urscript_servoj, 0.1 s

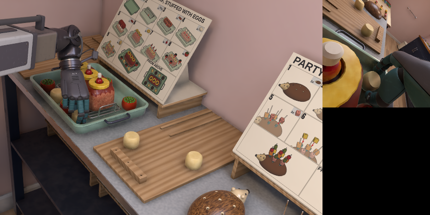R joints -32 79 74 -27 -105 127, 501 179 38, -5 1 -100, -11 -99 0, 50, tips 15 15 122, 23 80 123, 7 80 123, -8 32 78, -18 32 70. Torso joints 704. Base. Camera 82 -802 731, 51 69 -52, 84 -53 12
servoj([-0.5599, 1.3798, 0.074, -0.4743, -1.8250, 2.2102])
rq_move(117)
set_thumb([0.015, 0.015, 0.122])
set_index([0.023, 0.080, 0.123])
set_middle([0.007, 0.080, 0.123])
set_ring([-0.008, 0.032, 0.078])
set_little([-0.018, 0.032, 0.070])
set_torso([0.704])
set_base([0.000, 0.000, 0.0000])

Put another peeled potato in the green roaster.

servoj([-0.5605, 1.4029, 0.072, -0.4772, -1.8457, 2.1990])
set_thumb([0.015, 0.014, 0.122])
set_index([0.024, 0.080, 0.123])
set_little([-0.018, 0.033, 0.071])
